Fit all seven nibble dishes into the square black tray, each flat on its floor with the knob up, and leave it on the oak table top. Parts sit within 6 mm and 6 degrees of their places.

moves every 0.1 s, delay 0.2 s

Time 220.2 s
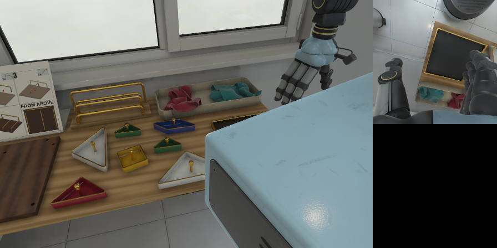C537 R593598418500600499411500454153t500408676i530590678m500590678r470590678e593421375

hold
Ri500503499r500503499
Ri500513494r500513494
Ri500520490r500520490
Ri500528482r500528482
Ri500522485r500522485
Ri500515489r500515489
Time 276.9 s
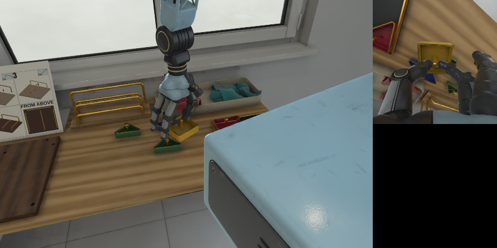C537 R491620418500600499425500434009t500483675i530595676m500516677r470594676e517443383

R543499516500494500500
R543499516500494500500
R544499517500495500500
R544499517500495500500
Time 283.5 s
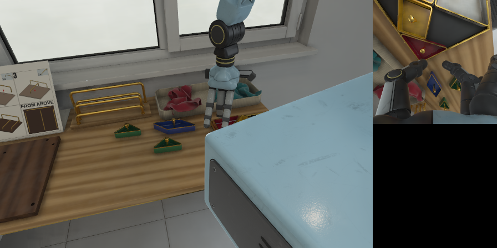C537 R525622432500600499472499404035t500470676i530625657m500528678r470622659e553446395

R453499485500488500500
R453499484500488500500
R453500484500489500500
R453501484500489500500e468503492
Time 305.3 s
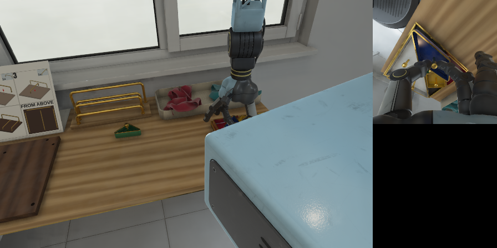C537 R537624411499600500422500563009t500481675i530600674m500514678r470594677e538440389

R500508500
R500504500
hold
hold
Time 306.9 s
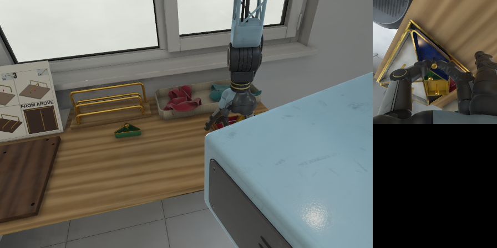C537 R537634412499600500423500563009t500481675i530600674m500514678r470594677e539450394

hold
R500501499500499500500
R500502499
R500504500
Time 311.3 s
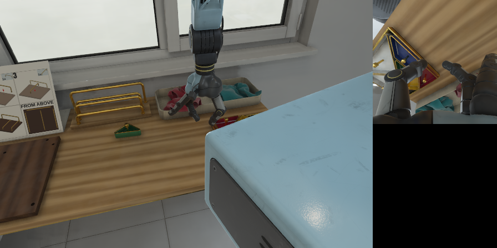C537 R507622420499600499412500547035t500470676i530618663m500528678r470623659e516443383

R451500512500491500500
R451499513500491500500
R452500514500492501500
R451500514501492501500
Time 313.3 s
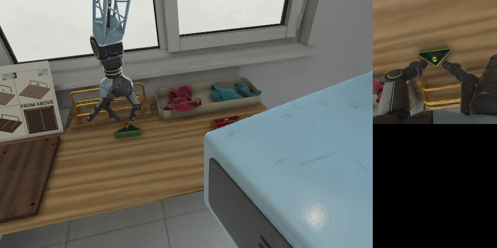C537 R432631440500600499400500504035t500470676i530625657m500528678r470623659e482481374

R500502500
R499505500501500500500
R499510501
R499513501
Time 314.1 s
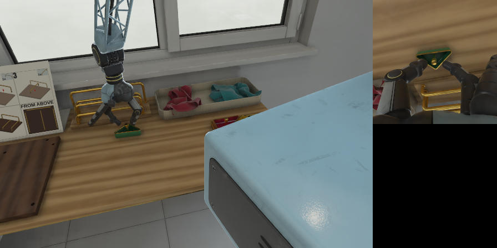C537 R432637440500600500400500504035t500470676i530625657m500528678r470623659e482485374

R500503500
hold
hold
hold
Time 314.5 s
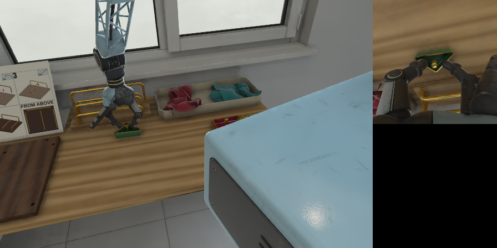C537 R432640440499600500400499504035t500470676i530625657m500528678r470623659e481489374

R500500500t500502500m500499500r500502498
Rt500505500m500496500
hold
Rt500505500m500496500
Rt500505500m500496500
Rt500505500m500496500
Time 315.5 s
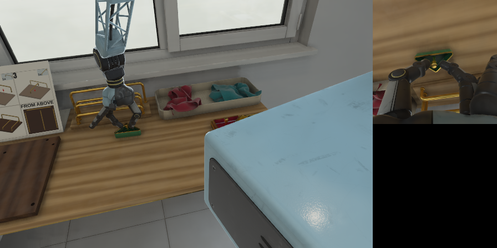C537 R432640440499600500400499504020t500478676i530625657m500521678r470622660e481489374

Rm500496500
Rm500496500
Rt500503499m500496499
Rt500511496i500497502m500486494r500499500
Rt500518493i500493506m500477489r500496503
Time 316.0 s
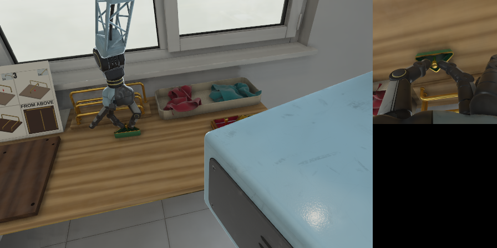C537 R432640440499600500400499504015t500478676i530625657m500516678r470622660e481489374

Rt500519492i500492507m500474487r500493506
Ri500492506m500474487r500494505
R500499500i500492506r500495503
R500496500i500492506r500495503
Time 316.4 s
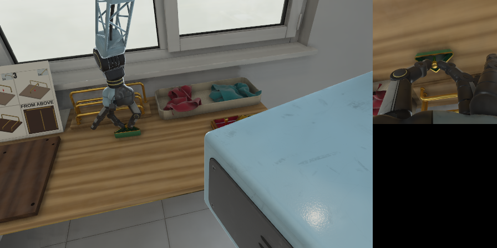C537 R432640440499600500400499504010t500482675i530618663m500515677r470614666e481489374

R500493500i500492505r500497502
R500488500i500492505m500473487
R500483500i500496503
R500476500i500495503r500503498
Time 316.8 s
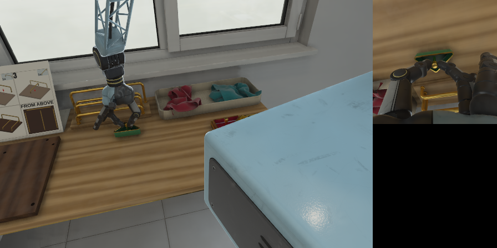C537 R432638440499600500400499504010t500482675i530608670m500515677r470605673e481488374

R501472500
R501467500499501499500i500501499
R504465500499503499500
R513470501500509500500
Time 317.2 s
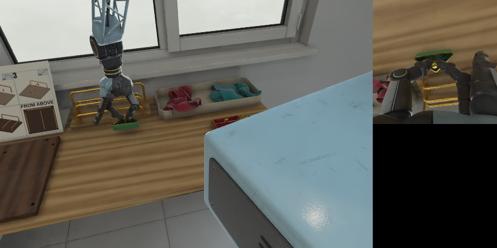C537 R432629440499600500400499504009t500482675i530599676m500514677r470605672e482480373

R523479503500514500500
R529490504500517500500
R529496504499518500500
R529499503499519499500
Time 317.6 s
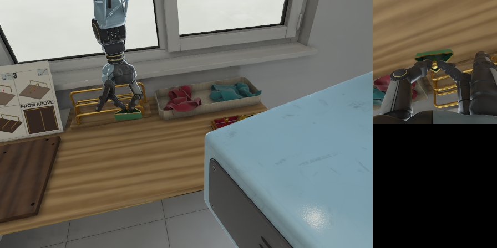C537 R438618441499600500402499519009t500482675i530603674m500514677r470605672e484468372

R529499504500519499500
R529499504500518500500
R529499503500518500500
R529500503500518500500e505494501
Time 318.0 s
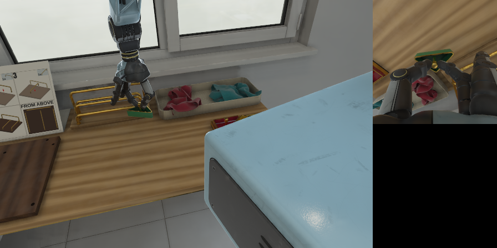C537 R450617442500600500410500544009t500482675i530603673m500514677r470605672e487463373

R529500503500518499500
R528499503500518499500
R529498503500518500500
R530500502499518500500
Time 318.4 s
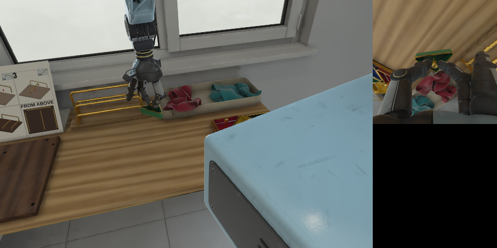C537 R462617443500600500425500566009t500482675i530603673m500514677r470605672e490460374

R529500503500518500500
R528500503500518500500
R528499503500518500500
R529499503500518500500
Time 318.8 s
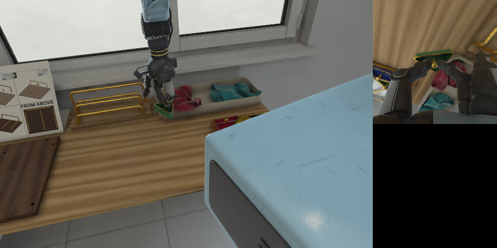C537 R474617444500600500445500584009t500482675i530603673m500514677r470605672e493457375

R528499503500518500500
R528500502500518500500
R529500503500518500500
R530500503500518499500e505499503
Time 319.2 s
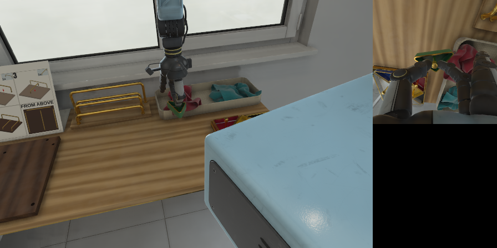C537 R486617445499600500469499595009t500482675i530603673m500514677r470605672e497455377

R529499504500518499500
R527500503500518500500
R528500504500518500500
R529500503500518500500
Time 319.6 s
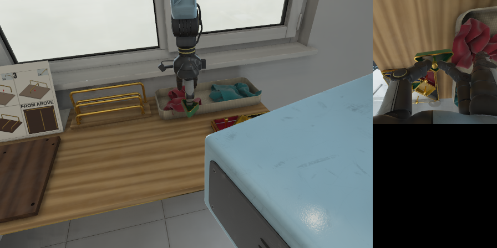C537 R498617446500600500495500600009t500482675i530603673m500514677r470605672e500454379

R528500502500518500500
R528499502500518500500e506499504
R529498503500518500500
R529499503500518500500
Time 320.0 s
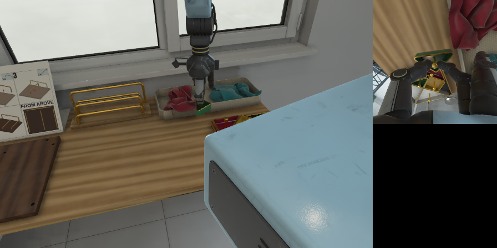C537 R510618447500600501522499598009t500482675i530603673m500514677r470605672e504454381

R530500503500518500500
R529500503500518500500
R529499503500518500500
R529499503500518500500
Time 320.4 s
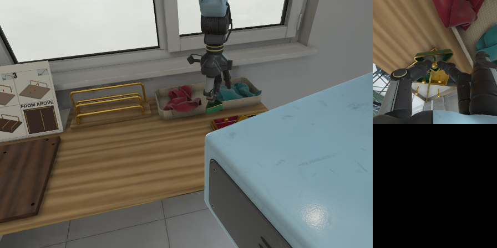C537 R522617449500600501546500589009t500482675i530603673m500514677r470605672e508454383

R529499503500518500500
R529499503500518500500
R529500503500518500500
R529500502500518500500e505505505
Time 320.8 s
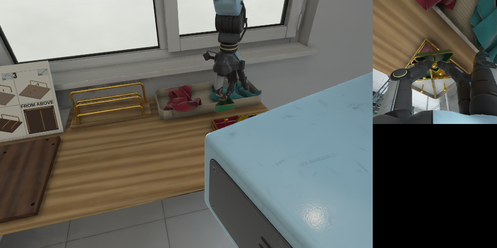C537 R534617450500600501568500573009t500482675i530603673m500514677r470605672e512454386

R528500502500518500500
R528500503500518499500
R529500504500518499500
R529499504500518500500
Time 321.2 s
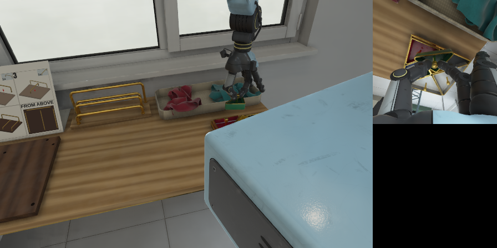C537 R545617451500600501585500553009t500482675i530603673m500514677r470605672e515455388

R528499503500518500500
R528499503500518500500
R528501503500518500500
R526505503500516500500
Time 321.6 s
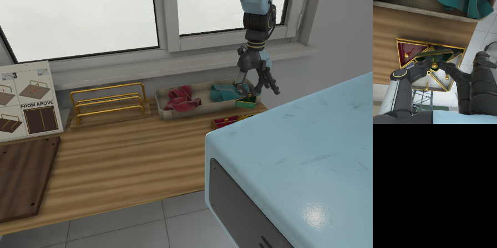C537 R557617453500600500596500529009t500482675i530603673m500514677r470605672e519457391

R523511503501514500500
R516517502501510500500
R508522501500505500500
R503521500500502499500
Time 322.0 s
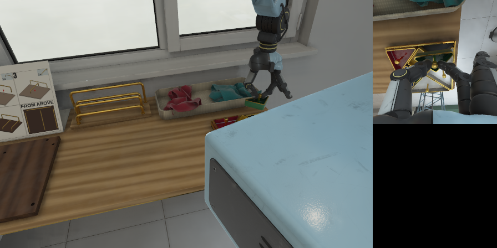C537 R568621454500600501600500507009t500482675i530603673m500514677r470605672e524461394

R500517500
R499511500
R500506500
hold
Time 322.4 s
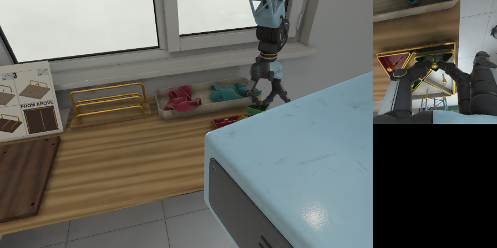C537 R569629454501600500600499503009t500482675i530603673m500514677r470605672e526468397

hold
hold
R499500500
R499501501500499499500
R499503501
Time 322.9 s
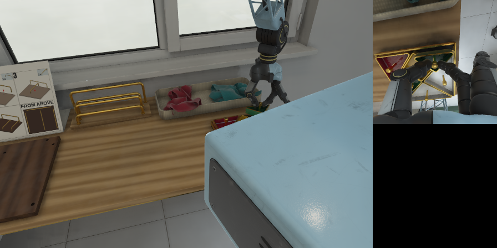C537 R569630454501600501600499504009t500482675i530603673m500514677r470605672e526469397

R500504500500500499500
R500506500
R500507500
R500507500e498507501
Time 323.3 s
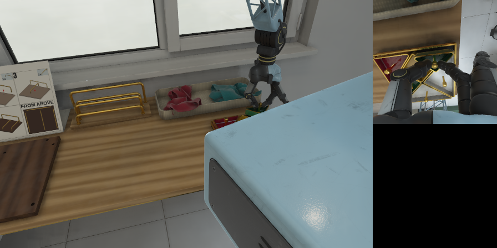C537 R569631454502600500600498504009t500482675i530603673m500514677r470605672e525471397

R500506500
hold
hold
hold
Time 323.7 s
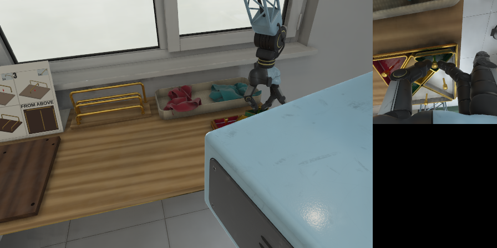C537 R569634454502600500600498504009t500482675i530603673m500514677r470605672e525473398

hold
R500501500
R501502500
R501504500
R500506500
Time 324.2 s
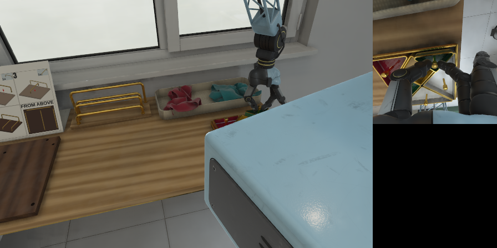C537 R569635454502600501600498504009t500482675i530603673m500514677r470605672e525474398

R499508499
R500508499
R500506500
R500504500
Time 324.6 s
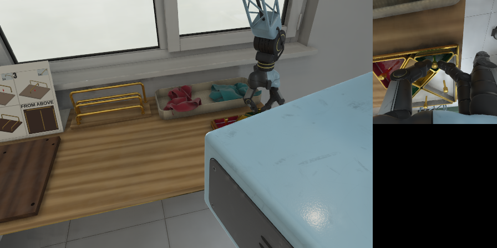C537 R569637454502600500600498504009t500482675i530603673m500514677r470605672e525476398

R500502500
hold
hold
R501501500500500501500t500509497i500503498m500486495r500501499
R501501500500500502500t500501500i500501500m500499500r500501500
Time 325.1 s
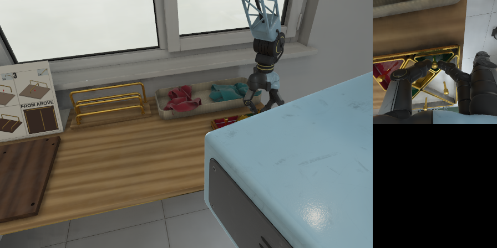C537 R569639454502600501600498504009t500482675i530603673m500514677r470605672e526477399

Rt500499500m500501500
Rr500502499
R500499500t500499499m500501499
R500496500m500501500
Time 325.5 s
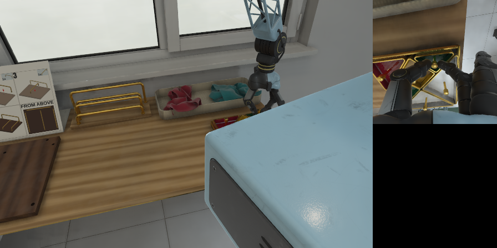C537 R569639454500600501600499504012t500480676i530603674m500516678r470604673e527476399

R500492500t500495500i500503498m500506500r500503498
R500488499t500490500i500512492m500510500r500510493
R500484499t500486501i500513491m500513501r500509494
R500480500t500487501i500511492m500513501r500509494
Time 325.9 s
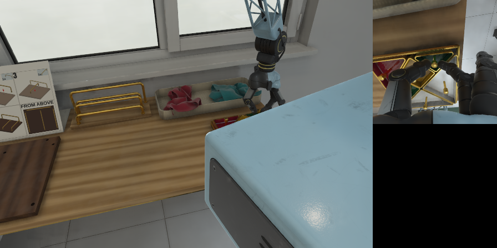C537 R569637454500600501600500504016t500479675i530604673m500518677r470606672e527475399

R500476500t500487501i500507494m500512501r500507494
R500473500t500488500m500512500r500507495
R499470498t500488500i500506495m500512500e493479491
R498469496t500487500m500512500r500505496
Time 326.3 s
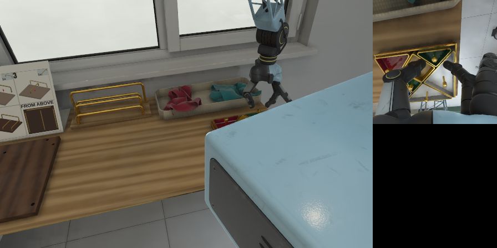C537 R569629454500600501600500504044t500465676i530615666m500532678r470616664e527469397

R498469493t500487500m500512500r500506495
R498469492t500487500i500505496m500512500
R497469490t500487500i500505496m500512500
R495470490t500487500i500505496m500512500
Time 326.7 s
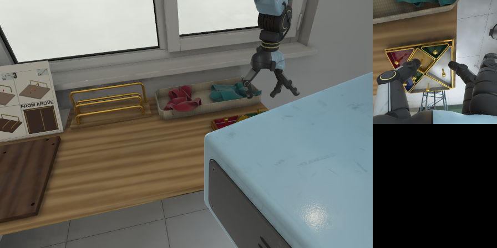C537 R568617453500600501600500504072t500451676i530617664m500546678r470622659e524458393

R495470489t500487500i500505495m500512500
R496471488t500487500i500504496m500512500e491477484
R496472489t500487500m500512500
R496475490t500486499i500505496m500512499
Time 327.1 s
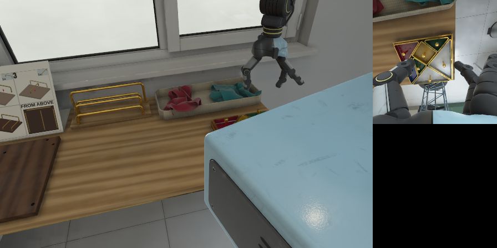C537 R567604448500600501600500504100t500437676i530621660m500560679r470624657e522447387

R496479491t500488499m500512499
R497482492t500488500m500512500
R498486494t500488500i500501499m500512500
R498488496t500491501m500511500
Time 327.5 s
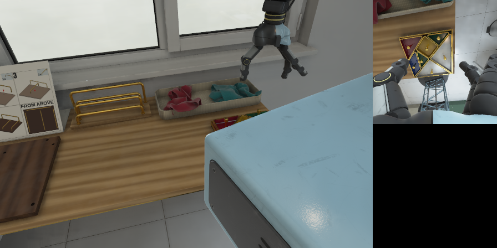C537 R565593444500600501600500504129t500422676i530623658m500574678r470624657e520438381

R498493497m500508500
R499495498t500495500
hold
hold
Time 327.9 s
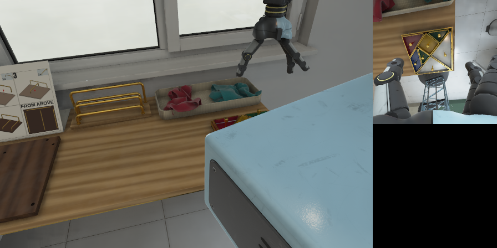C537 R564588442500600501600500504153t500411676i530625657m500589678r470624657e519434378

hold
hold
hold
hold
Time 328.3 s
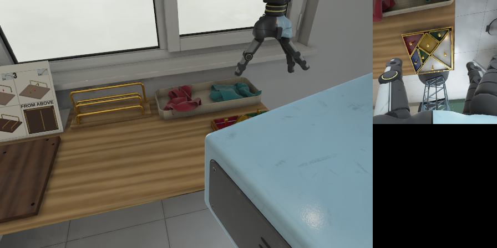C537 R564588442500600501600500504153t500407676i530625657m500591678r470624657e518434377

hold
hold
hold
hold
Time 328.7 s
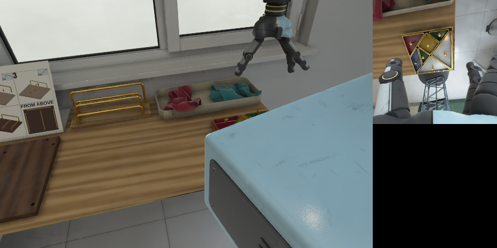C537 R564588442500600501600500504153t500407676i530625657m500591678r470624657e518434377

hold
hold
hold
hold
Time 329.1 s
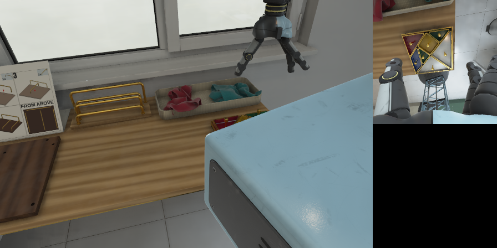C537 R564588442500600501600500504153t500407676i530625657m500591678r470624657e518434377

done
